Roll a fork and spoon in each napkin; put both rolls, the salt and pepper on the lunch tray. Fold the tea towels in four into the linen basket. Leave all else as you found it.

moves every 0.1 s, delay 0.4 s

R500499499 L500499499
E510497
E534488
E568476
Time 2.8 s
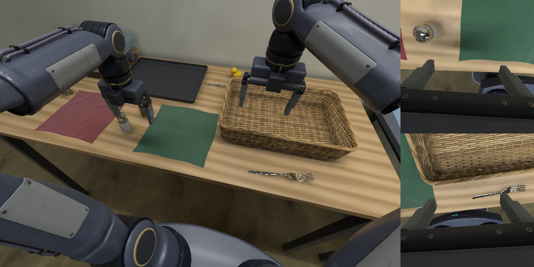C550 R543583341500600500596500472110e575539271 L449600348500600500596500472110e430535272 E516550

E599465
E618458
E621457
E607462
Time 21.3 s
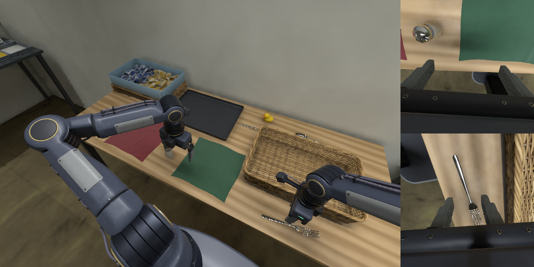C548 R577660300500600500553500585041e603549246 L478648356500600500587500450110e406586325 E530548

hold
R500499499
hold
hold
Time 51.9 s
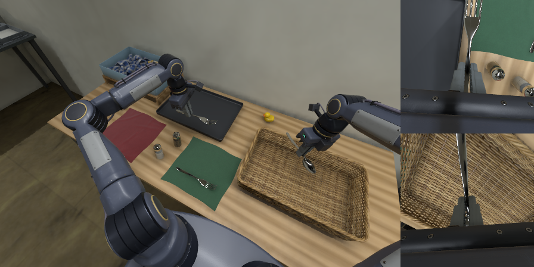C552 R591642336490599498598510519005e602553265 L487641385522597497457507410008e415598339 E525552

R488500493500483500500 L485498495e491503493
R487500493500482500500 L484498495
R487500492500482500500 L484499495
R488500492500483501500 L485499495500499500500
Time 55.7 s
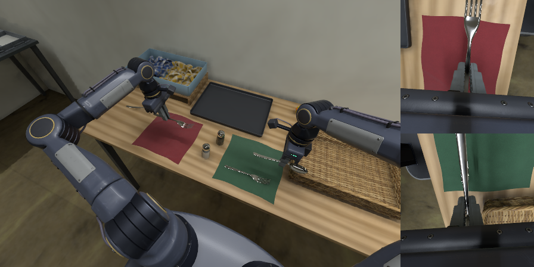C552 R574643327495599490544511589005e603553266 L465641380522597497458507409008e402597324 E525552

E497501
E483505
E465511
E457513
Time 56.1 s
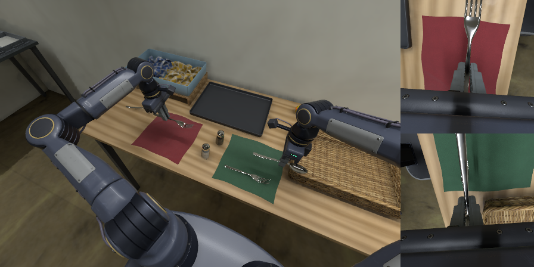C552 R573644327495599490544511589005e601553266 L464641380522597497458507409008e399597324 E525552

E467510
hold
hold
hold
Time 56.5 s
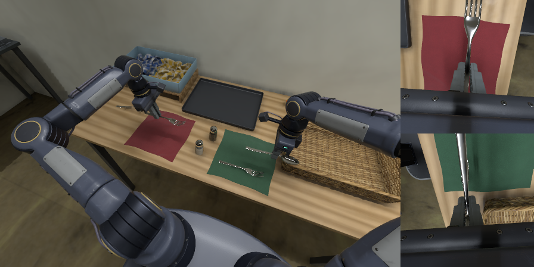C554 R562643335496599490534511594005e597552277 L447640376522597500468507405008e390596313 E519554

hold
hold
hold
R491507500 L494508497
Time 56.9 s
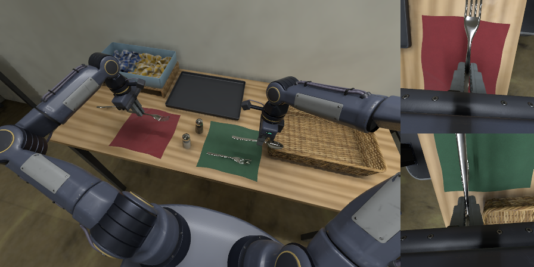C555 R555643339497599490528511595005e594552283 L439640372522597501474507404008e385596306 E515555

R480514501500501500500 L486518495
R474517502 L482523495
R474516501 L482523495
R475516501501501500500 L483523495e493515490
R475516501 L483522495e494516491
R475516501 L482521495e494514490
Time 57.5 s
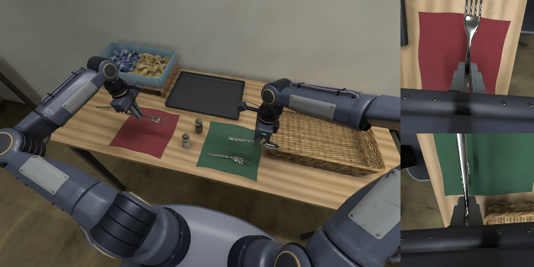C555 R550647340497599489529511595005e591554288 L435645371522597501474507404008e383599303 E515555

R476517501500501500500 L483522495e495513491
R483521501 L488525495
R489527500 L493529496
R493529500 L497528497
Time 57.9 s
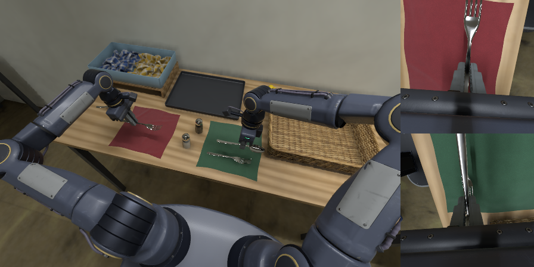C555 R540653340497599490529510595005e587556294 L428654370522597501474507404008e380603299 E515555

R494528499e495509510 L498528496e499517498
R496521499e497511511 L498521497e499515498
R499512498 L500513498
R501505499 L501505499
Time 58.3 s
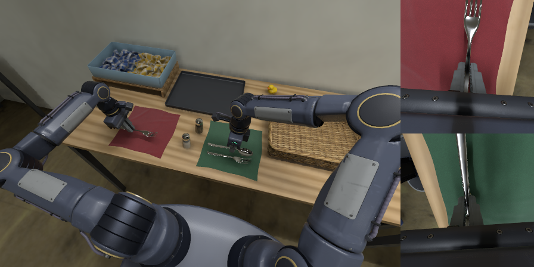C555 R532664341497599490530511595005e581563303 L422667368522597501474507404008e379610296 E515555

hold
hold
hold
hold
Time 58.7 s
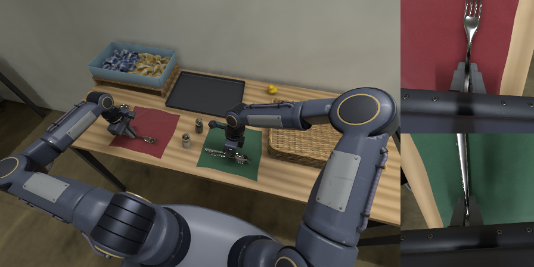C555 R530672341497599490530511595005e580567306 L422676368522597501474507404008e378615295 E515555

hold
R502499499
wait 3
R504501497 L501500499
R507502496500500500514 L502501499500500500509
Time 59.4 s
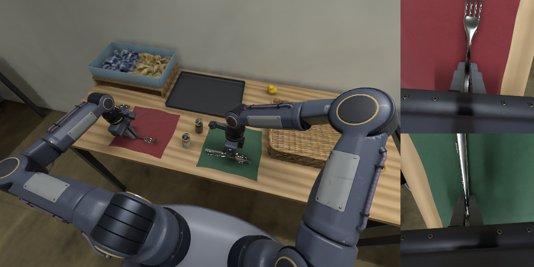C555 R531672341497599490530510595005e580567306 L422676368522597501474507404008e378615295 E515555

R506502497 L502501499
R502500499500500501506 L501500499500500500514
L500499499500500500507
hold
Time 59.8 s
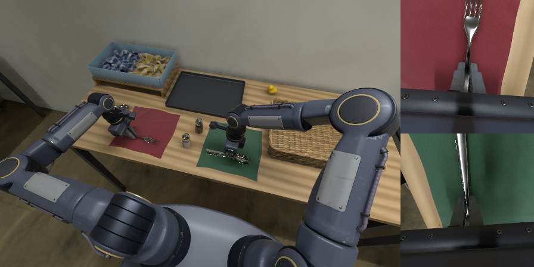C555 R532673341497599490530511595005e581567306 L422676368522597501474507404008e378615295 E515555

hold
hold
hold
R501500498500500500507 L501499499500500500507
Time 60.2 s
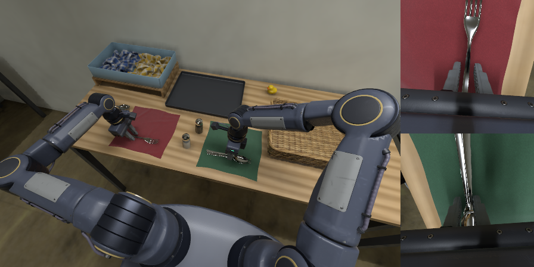C555 R532673341496599490530511595012e581567305 L422676368522597501474507404022e378615295 E515555

hold
R501499499
hold
hold
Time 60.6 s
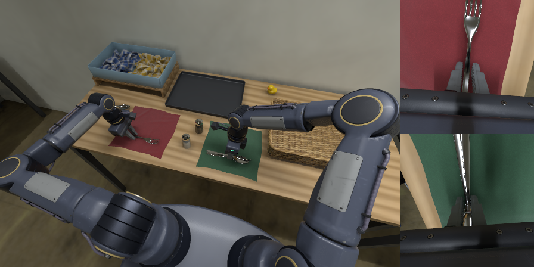C555 R532673341496599490530511595011e581567305 L422676368522597501474507404015e378615295 E515555

hold
R500483499 L500477498
R501469499501500500503 L502457495e499477497
R505473495503499499500 L513454488500500504505e501472500
R510488490504498498506 L524465481500500508504e503472503
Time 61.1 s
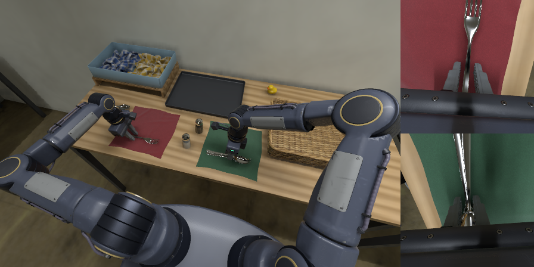C555 R532673341496599490530511595018e581567305 L422676368522597501474507404022e378615295 E515555

R512494489504498499500 L530469478500500510500e506470506
R512493490504498499505 L531468477499500510505e509468509
R512494489504498498500 L531469477499500510500e512469512
R511494490504498499500 L532470477499500510500e514469514
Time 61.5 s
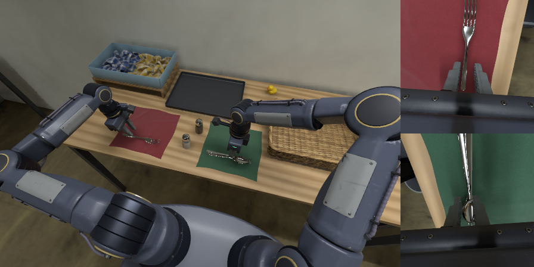C555 R534665340498600492529508595018e582561301 L425662365519598501474506404022e378607295 E515555

R508497490503499499500 L537481478e514478518
R505500491 L544492480e514488522
R503501491500500500500 L548498481e517493527
R503502490 L549500482e521494529
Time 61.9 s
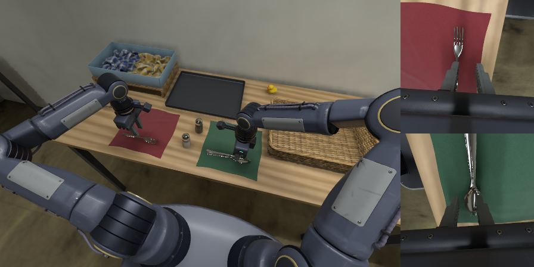C555 R538661335500600498527502596027e585556295 L438648356503600501474502404028e382593298 E515555

R503501491 L549499482e525494531
R504502491 L548498481500500500500e528494532
R504501491 L548498482e531494533
R503501490 L548499482e535494533
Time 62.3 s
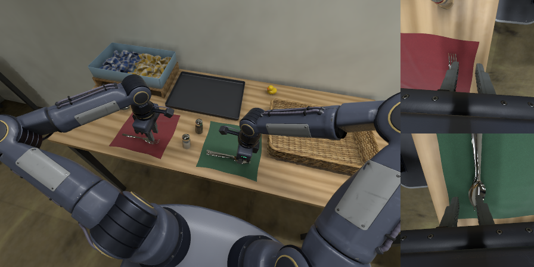C555 R540662332500600500526500597027e586554292 L457646347500600500474500404028e388587307 E515555

R503501491 L549499481e539495532
R503502491 L548501482e542497531
R502504493 L539514487e536506527
R500506495 L530528493e529515524
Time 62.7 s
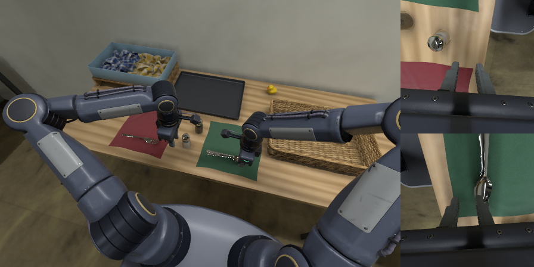C555 R542663328500600500526500597027e587552290 L480645339500600500474500403028e404583324 E515555

R499508495 L525537494e528521523
R499508495 L526537494e529522521
R499508495 L526536494e529523519
R499507496 L524534495e528523516
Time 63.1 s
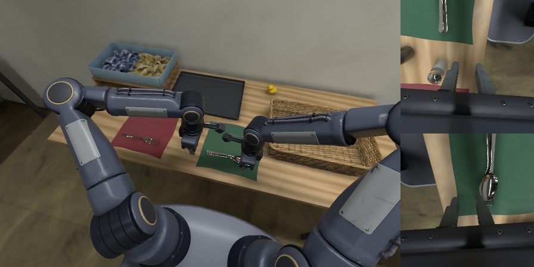C555 R542665325500600500526500597027e586552289 L497651334500600500474500403028e419584336 E515555

L515521496
R500501498 L505507498
hold
hold
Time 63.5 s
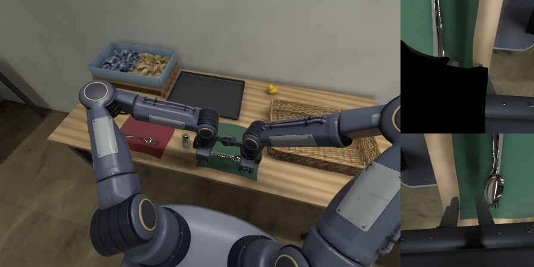C555 R542668324500600500526500597027e586553291 L508667332500600500474500404028e432594344 E515555

hold
hold
hold
R499500500 L499499500
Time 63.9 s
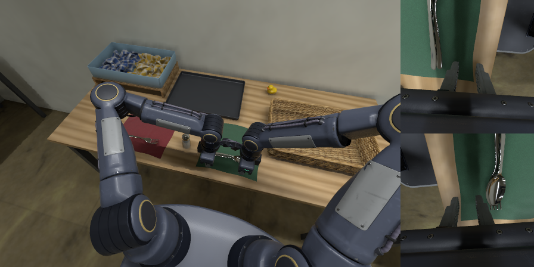C555 R542669323500600500526500597027e586553291 L509669332500600500474500403028e434595345 E515555

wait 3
R501506500 L501506500
R501513501 L501513501
R501516502 L501516501
R501515502 L501515501
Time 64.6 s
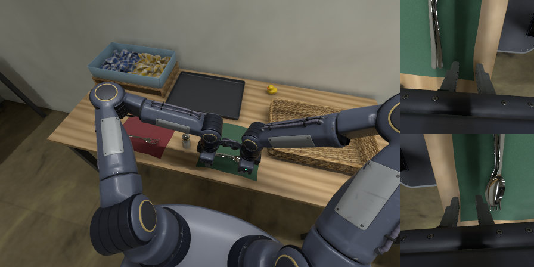C555 R542669324500600500526500597027e585554291 L509669332500600500474500404028e433595345 E515555

R501513500 L501512500
R500509500 L500509500e501510502
R500505499 L500505499
L500502499
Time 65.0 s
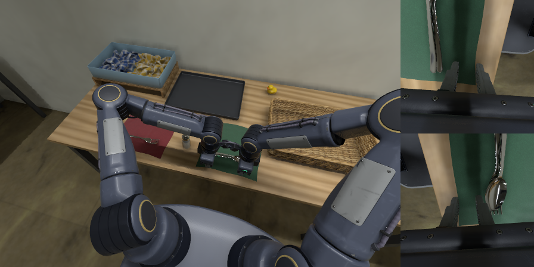C555 R542674325500600500526500597027e584557296 L509674332500600500474500403028e434598346 E515555

hold
hold
R500501499500500500492 L500502499500500500490
L500502499500500500490
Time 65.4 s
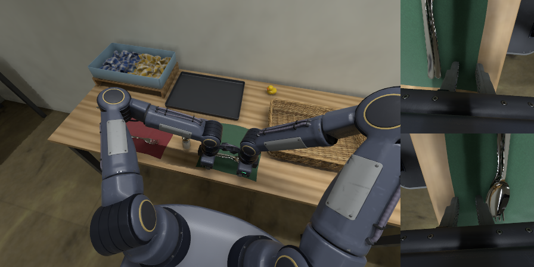C555 R542678325500600500526500597027e584559298 L509678333500600500474500404028e435602347 E515555

L500502499500500500490
hold
L499502499500500500504
hold
R500501500500500500494 L500502500500500500490
R501501501 L500502501500500500490
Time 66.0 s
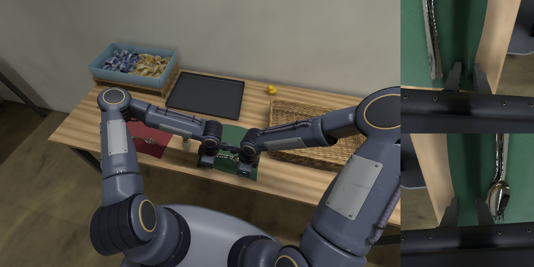C555 R542678325500600500526500597020e584559298 L509678333500600500474500404018e435601347 E515555

R501501502500500500495 L500502503500500500490
R501501503 L501502504
R501501503500500500497 L501502504
R502502502 L501501503501500500494
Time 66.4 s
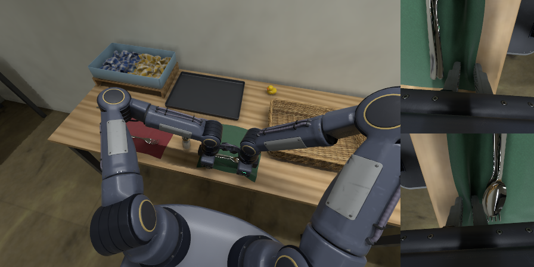C555 R542678325500600500526500596014e584559298 L509678333500600500474500404022e435601347 E515555

R501502502
R501501502 L500502501500500500500
L500501501
R501501500 L500501501500500500495
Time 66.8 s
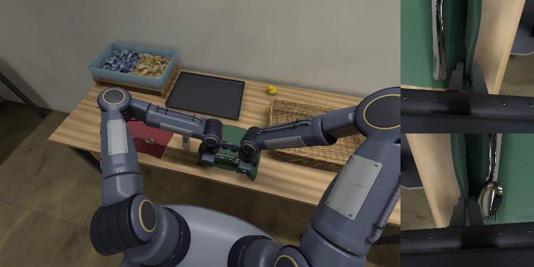C555 R543678327500600500526500597006e584559298 L510678335500600500474500404012e435601347 E515555

R501501501 L500501501
L500501501
R501501500 L500501501
hold
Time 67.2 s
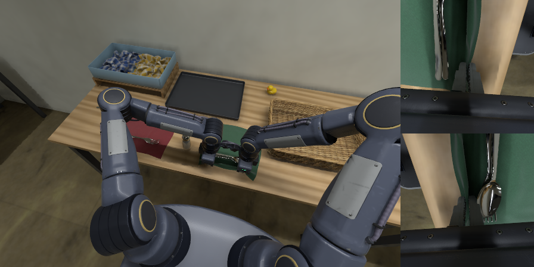C555 R543678327500600500526500597006e585560298 L510678336500600500473500404002e435601347 E515555

hold
hold
hold
R501497501499500500500 L500497501499500501500
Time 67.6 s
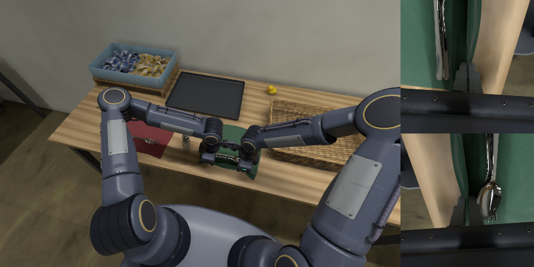C555 R543678328500600500526500597006e585560298 L510678336500600500473500404002e435601347 E515555

R501492502497500501500 L500492502497500502500
R501488501496500501500 L501488502495500502500
R501488501495500501500 L501488502495500501500
R502489504493500502500 L501489504494500502500
R502491507492500503500 L502491506492500503500
R503491507491500503500 L503491507491500503500e506506502
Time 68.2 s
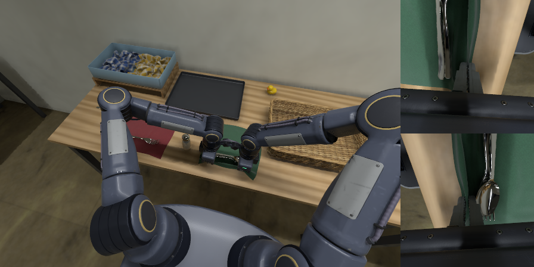C555 R543676329499600497526503596006e586560297 L510676336499600497473497404002e435600346 E515555

R502491507491500502500 L503491507491500502500
R501493507492500502500 L502493507492500502500
R502497507492500502500 L502496507492500502500
R503499507492500503500 L502499507493500503500
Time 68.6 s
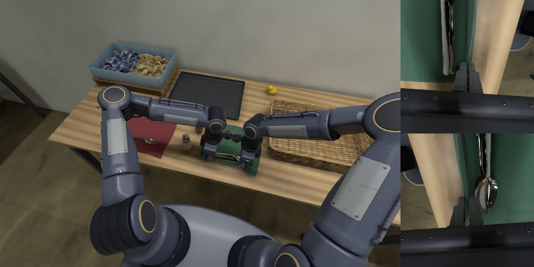C555 R544672331496599486526514596006e590563298 L511672339496599486474486405002e437600347 E515555

R502499507493500503500 L503499507493500503500
R503498507493500502500 L503498508493500502500
R502498506493500502500 L502498507493500502500
R501499504 L501499504
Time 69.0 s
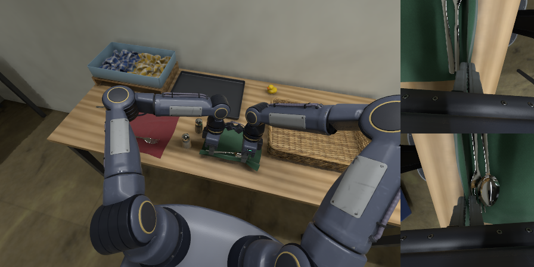C555 R545668334493596474525527593006e591568301 L512668342493596474474473407002e440602348 E515555

hold
hold
R500499499
L500499499
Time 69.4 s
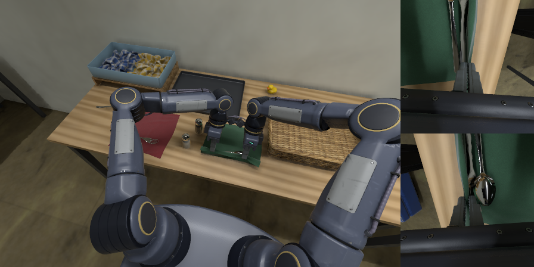C555 R546668337489593464524537590006e591572304 L513668346489593465475463410002e444603348 E515555

hold
hold
hold
R501500502497500501500 L501500502497500501500
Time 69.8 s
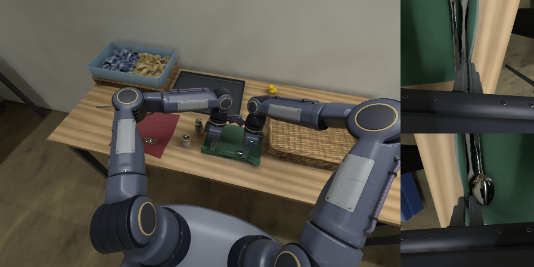C555 R546668338489593464524537590006e591572304 L513668346489593465475463410002e444603349 E515555

R502501504495500501500 L502501504495500501500
R503502506494500502500 L503502506494500502500
R502501506494500502500 L502501506494500502500
R502500506494500502500 L502501505494500502500
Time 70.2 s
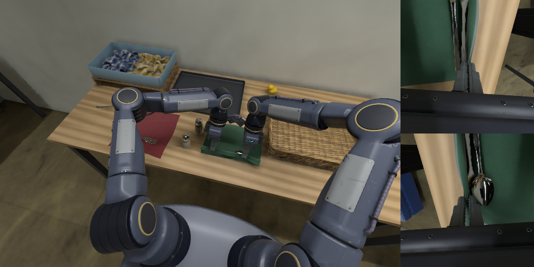C555 R546668338489593464524538590006e591572304 L513668346489593464475463411002e444603349 E515555

R501501506494500501500 L502501505494500502500
R502502506495500501500 L502502505495500502500e513500501
R502503505496500501500 L502502505496500501500e513498501
R502503505497500501500 L502503505497500501500
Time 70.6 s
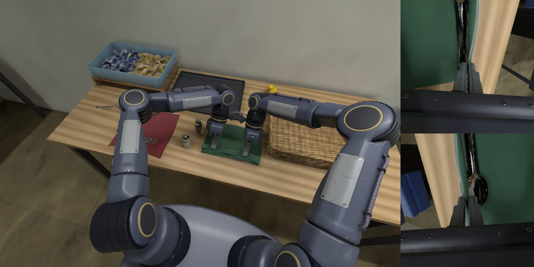C555 R547668341487589456523546586006e590577307 L514668349487589456477454414002e448606349 E515555

R501503505497500501500 L502503505497500501500
R501503505497500501500 L502502506496500501500
R502503504497500501500 L502502505496500501500e513501500
R501501503498500501500 L501502502
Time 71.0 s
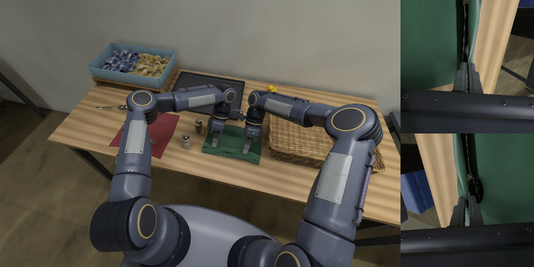C555 R548670343485585449522553582006e588583311 L515670351485585450478447418002e453607350 E515555

R500500500
hold
hold
R501499502 L501499502
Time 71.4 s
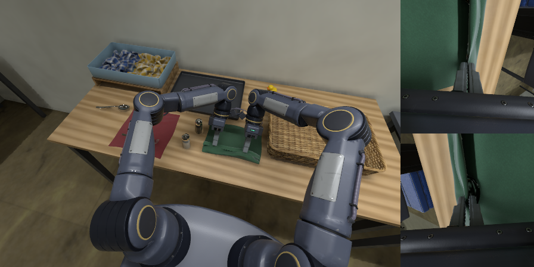C555 R549671346484582445521557580006e587588313 L516671354483582445478443421002e457608350 E515555

R501499505 L502499505e509497500
R501500506 L503500506e510495499
R501500506 L502499505501500500515e508495499
L501499503501500500506e505497499
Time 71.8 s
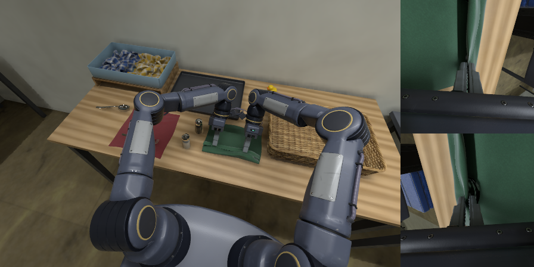C555 R549671346483582445521557579006e587589314 L516671354484582445478443421002e458608350 E515555

R500499501501500499506 L500499501501500500510
R500498500502500499500 L500499500502500500500
R500499500502500500512 L500499499502500499509
L500499500
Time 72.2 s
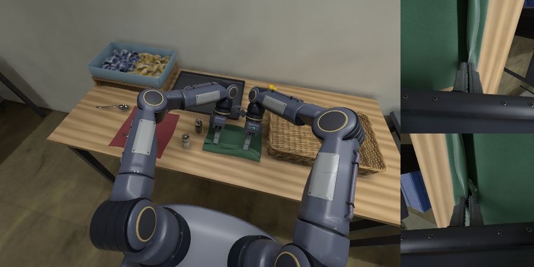C555 R549671349483582445521557579006e585589314 L517671356484582446478443421002e461605349 E515555

R500499500502500499500 L500499501501500500500
R501499504503500499500 L501499504503500500500
R503498508503500499500 L503499508504500499500
R504499511504500499500 L504500510504500498500
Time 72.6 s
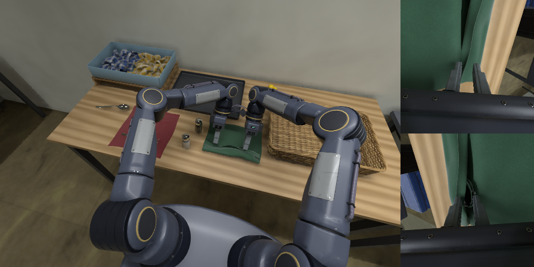C555 R549671349484583447521555581018e585589314 L517670357484584447478445419018e461604349 E515555

R503499511504500499504 L503500510504500499504
R503499510504500499500 L502499510504500499500
R503499510504500498506 L503498511504500499506
R503497509505500498500 L503496510504500498500
